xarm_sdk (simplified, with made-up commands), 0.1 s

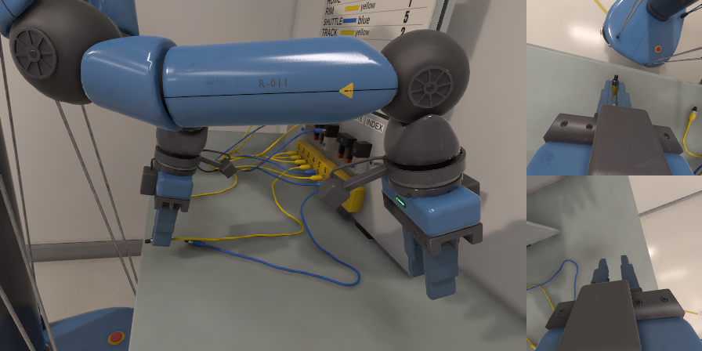R 649 -293 144, 38 4 -93, 10 -100 0, 25. L 301 -123 47, -16 -5 -99, -29 96 0, 10. Base. Camera 430 -582 362, 6 92 -38, 99 -1 12
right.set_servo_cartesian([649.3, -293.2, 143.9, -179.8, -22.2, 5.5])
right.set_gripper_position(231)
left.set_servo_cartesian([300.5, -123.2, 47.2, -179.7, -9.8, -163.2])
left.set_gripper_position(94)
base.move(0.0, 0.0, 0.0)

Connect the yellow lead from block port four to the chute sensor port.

right.set_servo_cartesian([649.4, -293.1, 144.0, -179.8, -22.2, 5.5])
left.set_servo_cartesian([311.6, -116.5, 67.9, -180.0, -10.3, -155.2])
left.set_gripper_position(4)
